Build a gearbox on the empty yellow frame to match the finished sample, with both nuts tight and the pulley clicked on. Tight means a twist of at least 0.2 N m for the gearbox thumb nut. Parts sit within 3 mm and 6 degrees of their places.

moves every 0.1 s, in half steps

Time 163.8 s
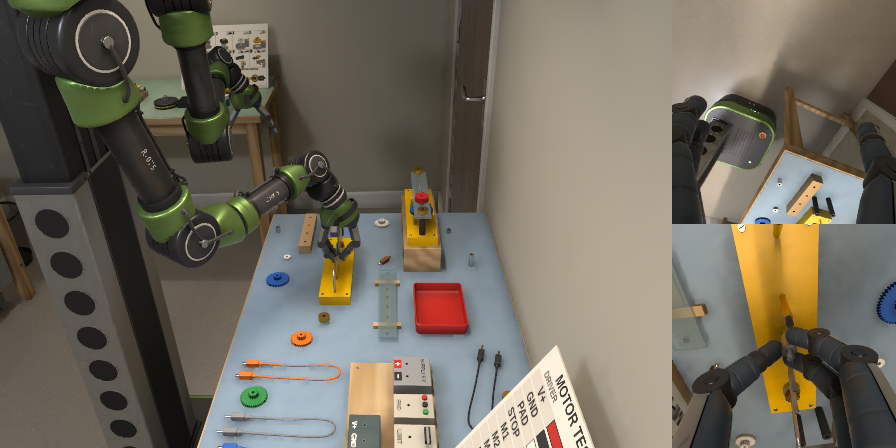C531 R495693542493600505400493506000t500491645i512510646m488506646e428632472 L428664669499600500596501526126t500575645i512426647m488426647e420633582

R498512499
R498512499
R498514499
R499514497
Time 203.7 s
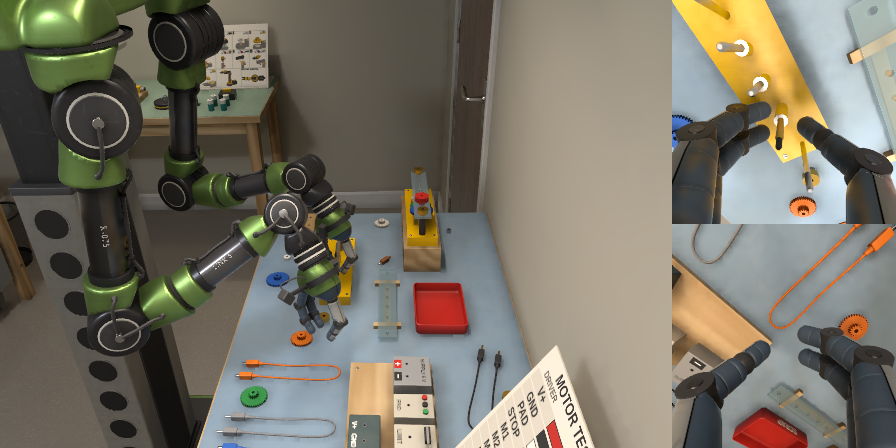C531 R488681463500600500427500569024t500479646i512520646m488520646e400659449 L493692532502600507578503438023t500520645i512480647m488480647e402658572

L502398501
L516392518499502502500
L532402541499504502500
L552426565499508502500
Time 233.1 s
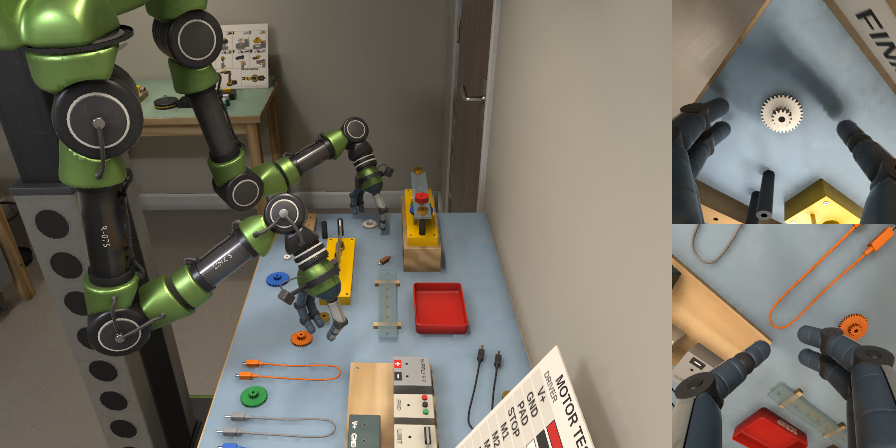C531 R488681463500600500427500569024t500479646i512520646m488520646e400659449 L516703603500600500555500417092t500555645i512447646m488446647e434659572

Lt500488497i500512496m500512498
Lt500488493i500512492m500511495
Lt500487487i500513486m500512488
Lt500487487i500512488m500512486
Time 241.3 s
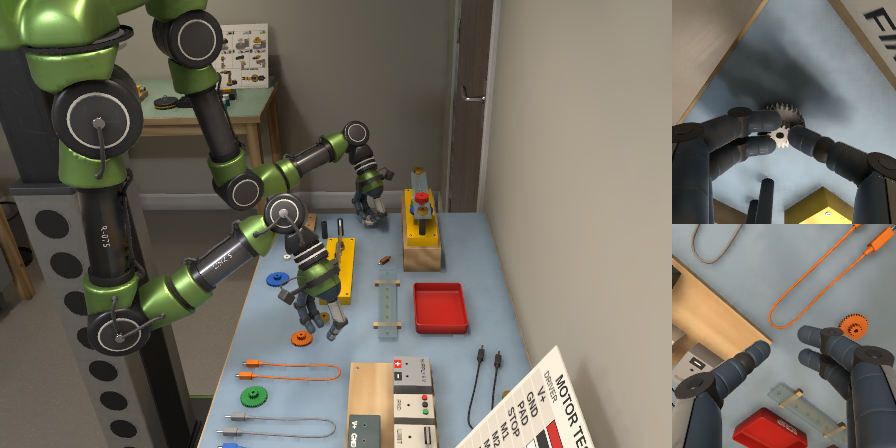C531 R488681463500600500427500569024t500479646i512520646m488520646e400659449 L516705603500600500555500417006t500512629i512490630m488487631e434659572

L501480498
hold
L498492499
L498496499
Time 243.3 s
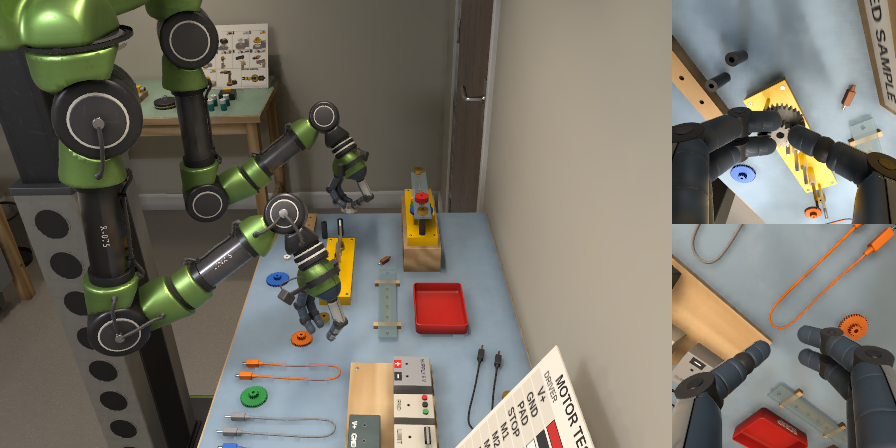C531 R488681463500600500427500569024t500479646i512520646m488520646e400659449 L502679573498600498582501442006t500512629i512490630m488487631e415660562

L457504415497476501500
L459510420499476502500
L469524438499480502500
L478534457498486499500
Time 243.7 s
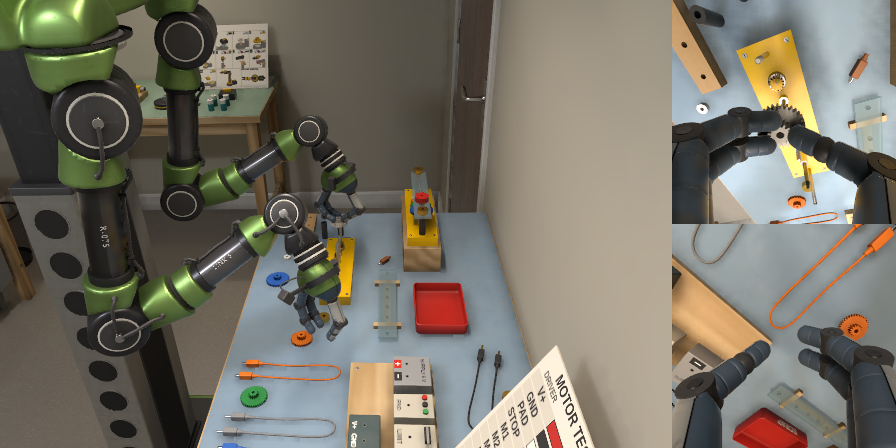C531 R488681463500600500427500569024t500479646i512520646m488520646e400659449 L496682560497600498589502454006t500512629i512490630m488487631e403658562

L488538477
L493532490
L496520498500500500500
hold
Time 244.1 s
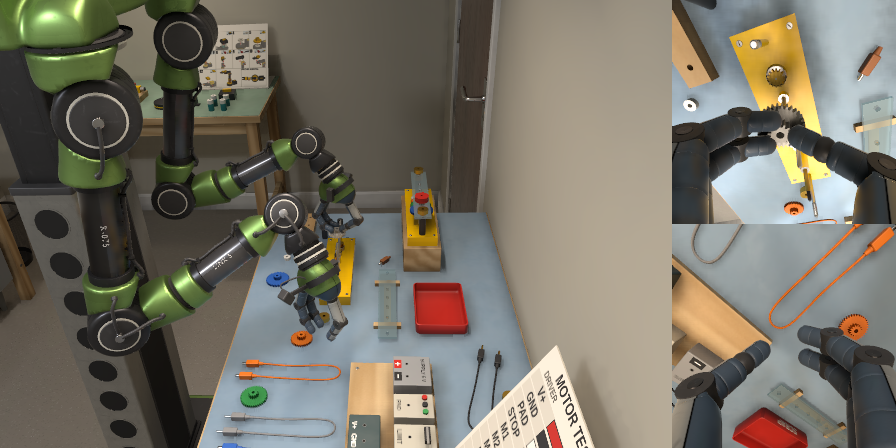C531 R488681463500600500427500569024t500479646i512520646m488520646e400659449 L495687558497600497589501455006t500512629i512490630m488487631e398657562

hold
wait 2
L502500501
L504500502498500499500
L505500502
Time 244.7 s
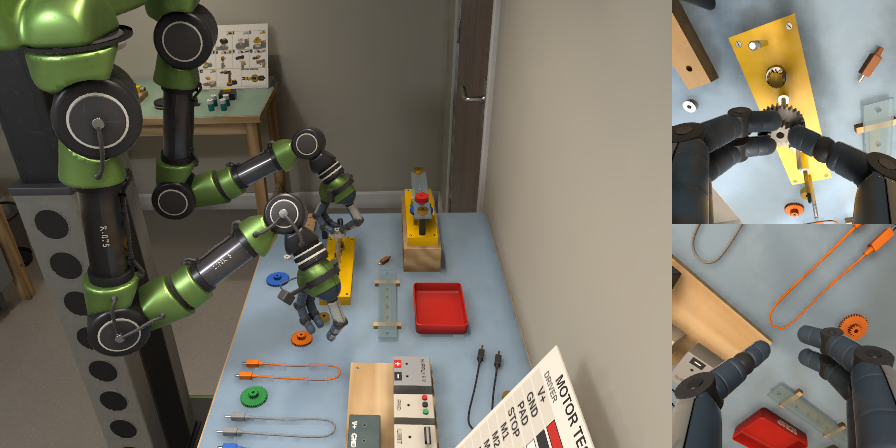C531 R488681463500600500427500569024t500479646i512520646m488520646e400659449 L495687558497600497589501455006t500512629i512490630m488487631e399657562

L503500503497500497500
L501500503
L499500502
L500498500
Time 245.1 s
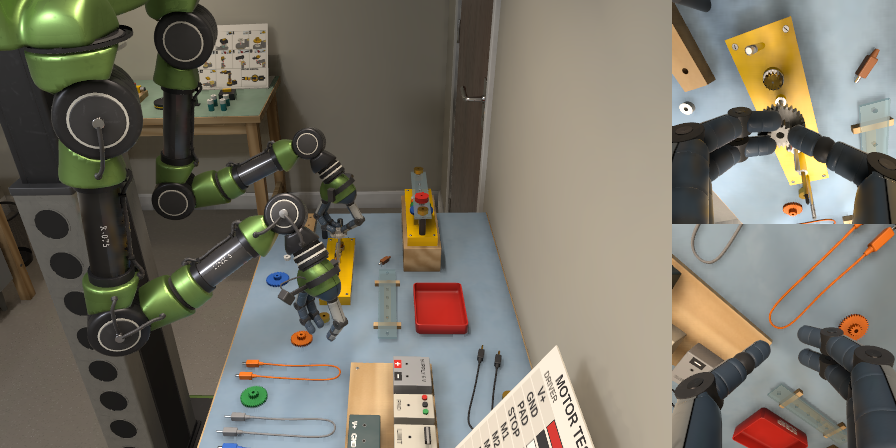C531 R488681463500600500427500569024t500479646i512520646m488520646e400659449 L496687559499600496589499455006t500512629i512490630m488487631e398657562

hold
L500498500
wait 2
L497502501
L497504501
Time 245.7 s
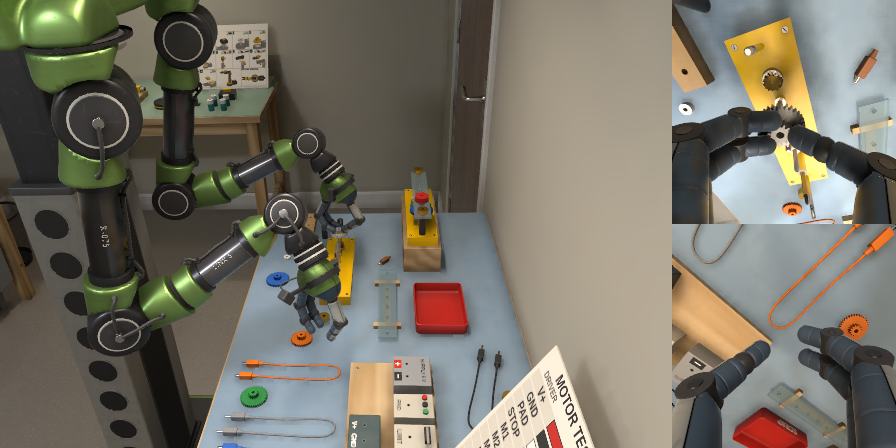C531 R488681463500600500427500569024t500479646i512520646m488520646e400659449 L496687559499600496589499455006t500512629i512490630m488487631e399657562

L497506501
L498506499
L498506499
L498506499500502500500
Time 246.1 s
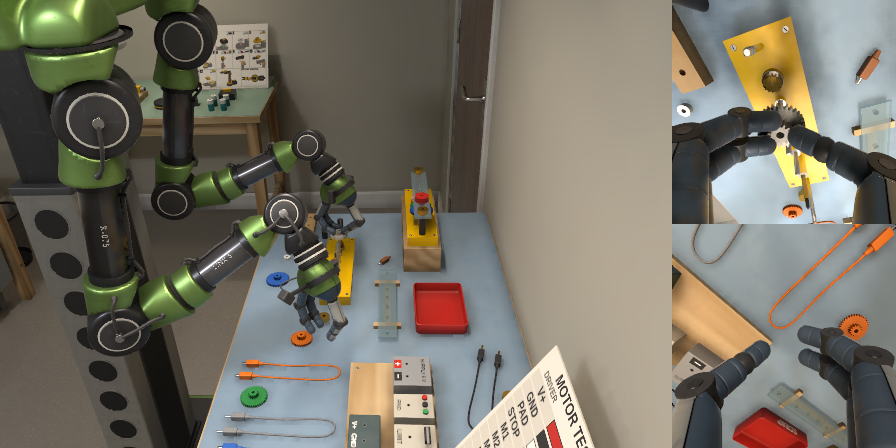C531 R488681463500600500427500569024t500479646i512520646m488520646e400659449 L496688559499600496589499455006t500512629i512490630m488487631e398657561

hold
L500502500
hold
hold
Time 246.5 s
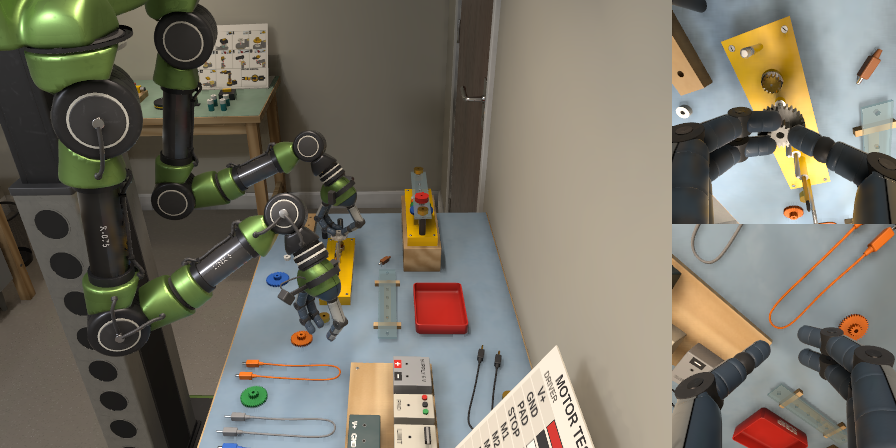C531 R488681463500600500427500569024t500479646i512520646m488520646e400659449 L496689559499600496589499454006t500512629i512490630m488487631e398657561

hold
L498500499
L496504498
L496510498
L496512498
L496512498
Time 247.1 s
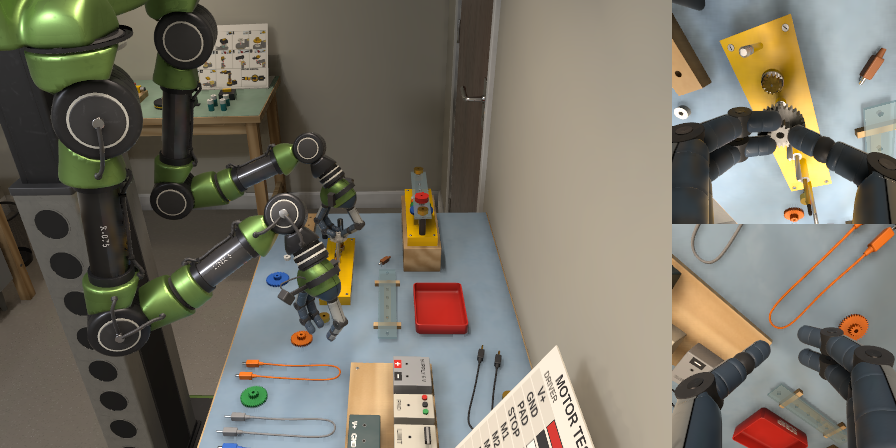C531 R488681463500600500427500569024t500479646i512520646m488520646e400659449 L496690559499600496589499454006t500512629i512490630m488487631e397657561

L496512498
L496512498
L498512499
L498512499
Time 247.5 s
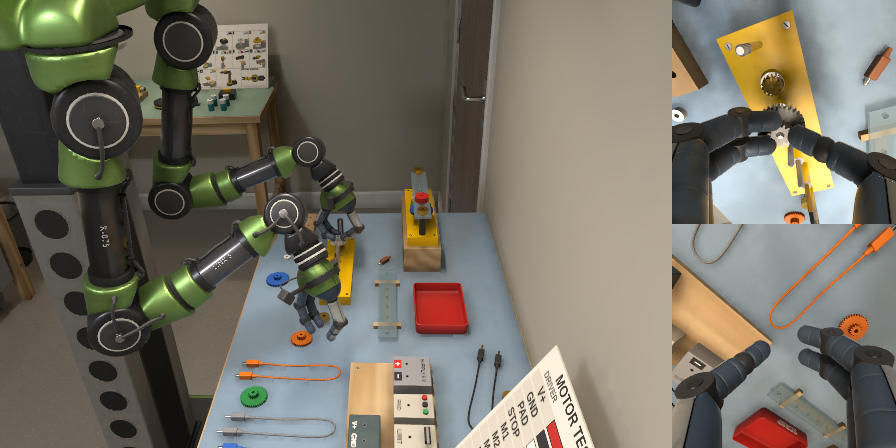C531 R488681463500600500427500569024t500479646i512520646m488520646e400659449 L495693558499600496589499454006t500512629i512490630m488487631e396657561

L497512501
L497512501
L497512501
L500512500
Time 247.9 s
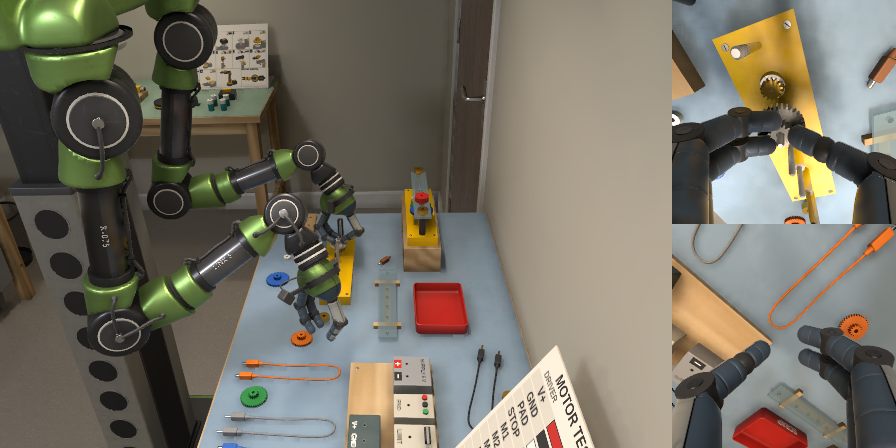C531 R488681463500600500427500569024t500479646i512520646m488520646e400659449 L495695559499600496589499454006t500512629i512490630m488487631e396656561

L500512500
L500512500
L498508499
hold
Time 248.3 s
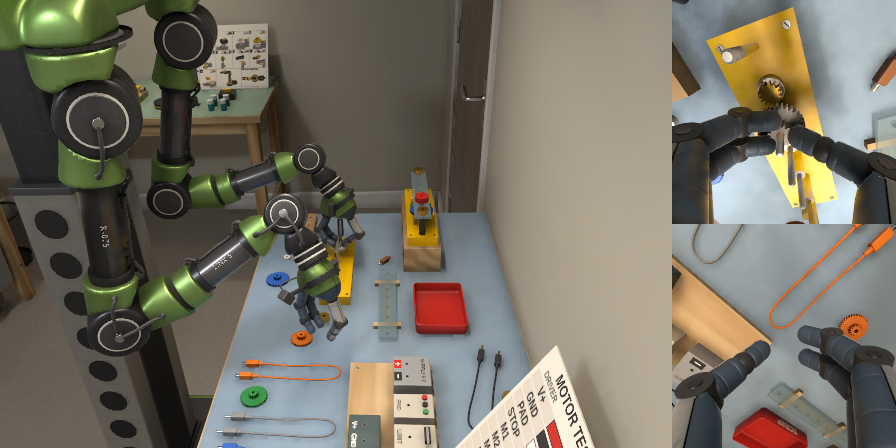C531 R488681463500600500427500569024t500479646i512520646m488520646e400659449 L495697559499600496589499454006t500512629i512490630m488487631e396656561

hold
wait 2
L500502500
L500504500
L500506500
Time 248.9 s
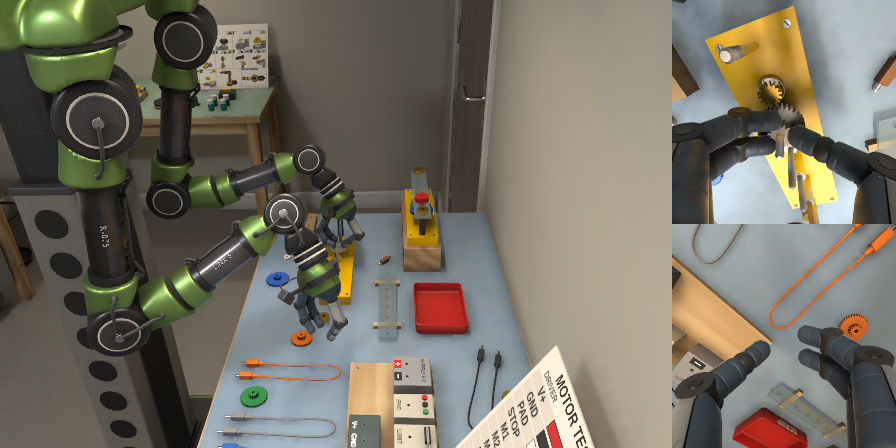C531 R488681463500600500427500569024t500479646i512520646m488520646e400659449 L495698558499600496589499454006t500512629i512490630m488487631e396656561

L500506500
L497506501
L497506501
hold
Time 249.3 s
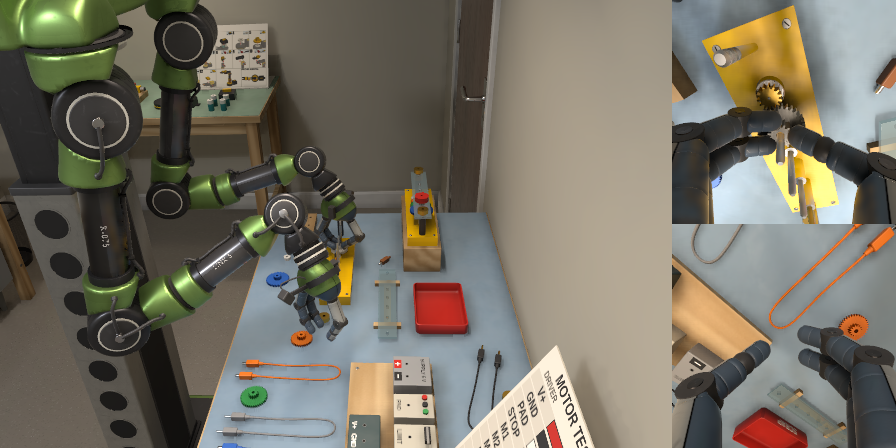C531 R488681463500600500427500569024t500479646i512520646m488520646e400659449 L495699559499600496589499455006t500512629i512490630m488487631e395656561

L500504500
hold
hold
hold
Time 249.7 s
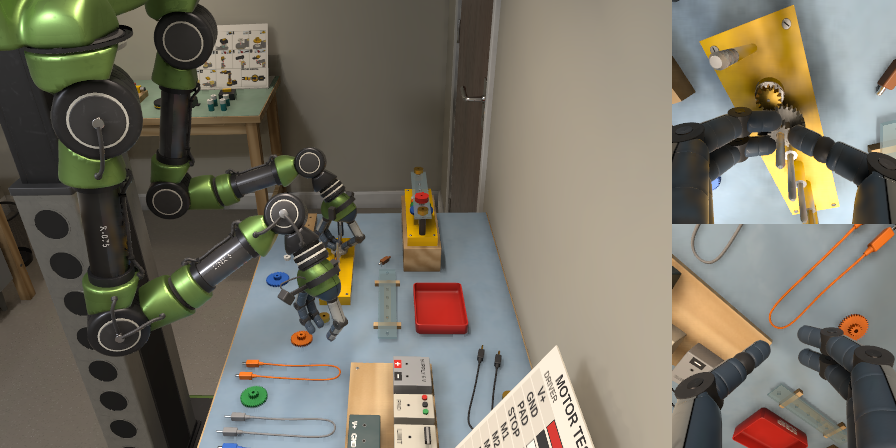C531 R488681463500600500427500569024t500479646i512520646m488520646e400659449 L495700559499600496589499454006t500512629i512490630m488487631e395656561

hold
hold
L496500498
hold
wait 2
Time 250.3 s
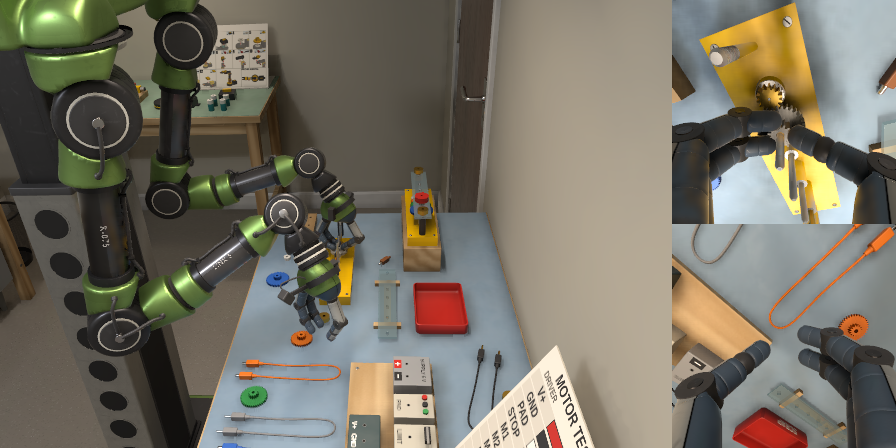C531 R488681463500600500427500569024t500479646i512520646m488520646e400659449 L495700558499600496589499454006t500512629i512490630m488487631e395656561

Lt500498500i500501500m500504497
Lt500499500i500501500m500501499
Lt500501500i500499500m500499500
Lt500502499i500498500m500498500
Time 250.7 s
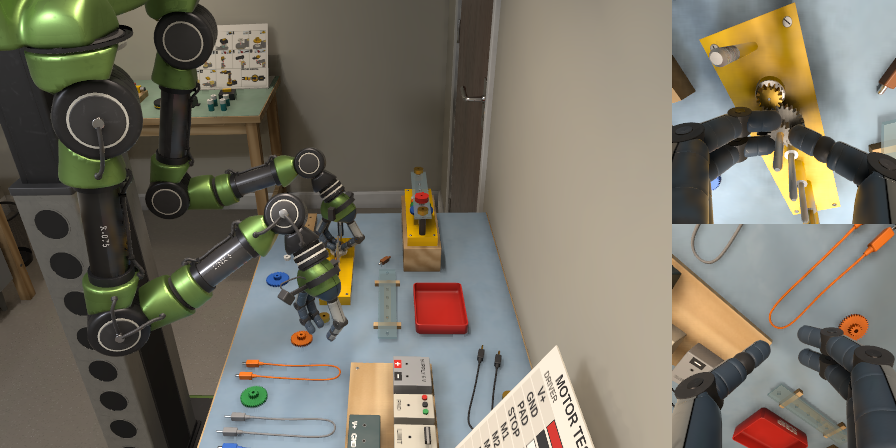C531 R488681463500600500427500569024t500479646i512520646m488520646e400659449 L495700558499600496589499454008t500513629i512489631m488486631e395656561

Lt500504500i500496500m500496500
Lt500505500i500495500m500495500
Lt500506500i500493500
hold
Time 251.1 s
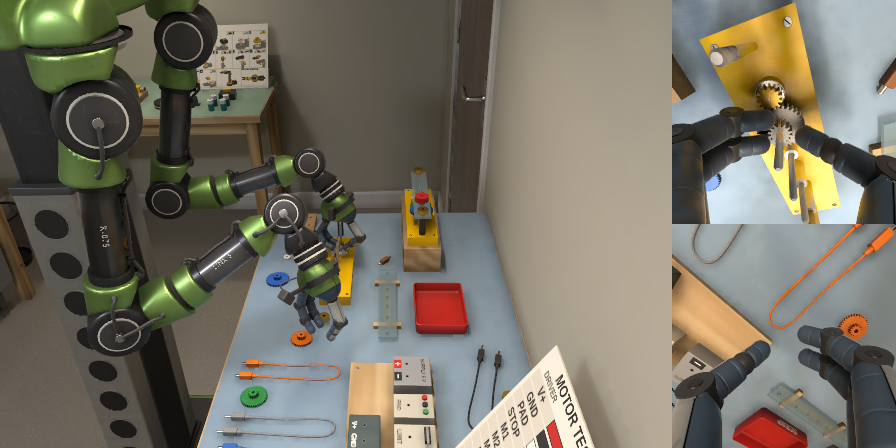C531 R488681463500600500427500569024t500479646i512520646m488520646e400659449 L495700558499600496589499454019t500518629i512483630m488482631e395656561

hold
hold
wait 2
L499482502
L497464501
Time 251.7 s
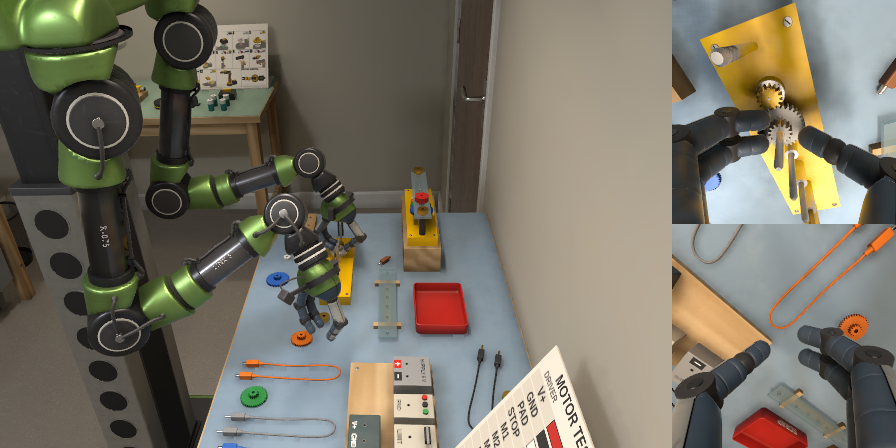C531 R488681463500600500427500569024t500479646i512520646m488520646e400659449 L495699558499600496589499454022t500520629i512481631m488481631e395656561

L498438499503500499500
L497420501
L500416515503506499500
L502424534503516499500
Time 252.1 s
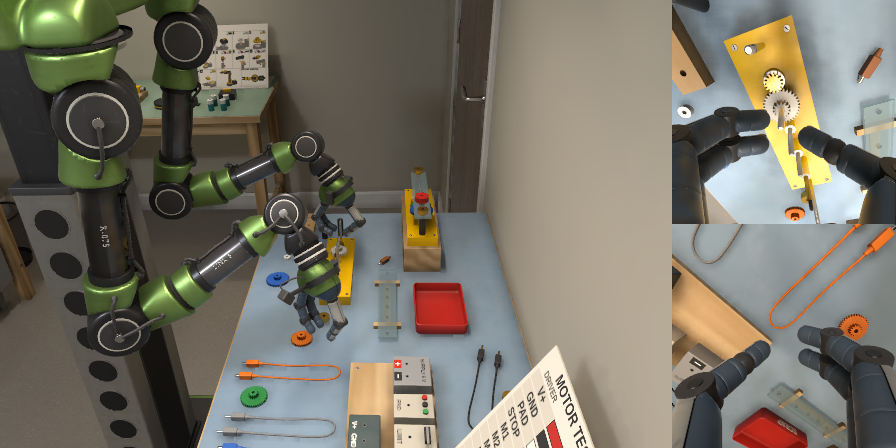C531 R488681463500600500427500569024t500479646i512520646m488520646e400659449 L495687559499600497589499454022t500520629i512481631m488481631e398657561

L510448557503526499500
L512470576503536499500
L514484587500540500500
L513492593501542498500
